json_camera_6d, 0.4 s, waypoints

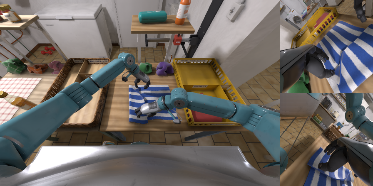R 26 128 527, -17 53 83, -98 -9 -15, 42, tips 15 19 124, 21 76 125, 4 76 126. L 8 -43 637, -14 53 84, -99 -8 -12, 40, tips 15 -19 125, 21 -75 125, 4 -75 126. Base. Head 0 57. Camera 580, 0 -54 -84
{"right": {"position": [0.026, 0.128, 0.527], "rotation": [0.004, 0.842, -0.539, -0.985, -0.091, -0.149], "gripper": 0.042, "thumb": [0.015, 0.019, 0.124], "index": [0.021, 0.076, 0.125], "middle": [0.004, 0.076, 0.126]}, "left": {"position": [0.008, -0.043, 0.637], "rotation": [0.000, 0.844, -0.536, -0.990, -0.075, -0.119], "gripper": 0.040, "thumb": [0.015, -0.019, 0.125], "index": [0.021, -0.075, 0.125], "middle": [0.004, -0.075, 0.126]}, "base": [0.000, 0.000, 0.000], "head": [0.001, 1.000]}

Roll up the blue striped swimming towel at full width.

{"right": {"position": [0.028, 0.123, 0.520], "rotation": [0.004, 0.841, -0.541, -0.986, -0.087, -0.143], "gripper": 0.046, "thumb": [0.015, 0.017, 0.124], "index": [0.021, 0.077, 0.125], "middle": [0.004, 0.078, 0.125]}, "left": {"position": [0.013, -0.047, 0.629], "rotation": [0.000, 0.844, -0.536, -0.993, -0.061, -0.097], "gripper": 0.045, "thumb": [0.015, -0.016, 0.125], "index": [0.021, -0.077, 0.125], "middle": [0.004, -0.078, 0.126]}, "base": [0.000, -0.001, 0.000], "head": [0.001, 1.000]}
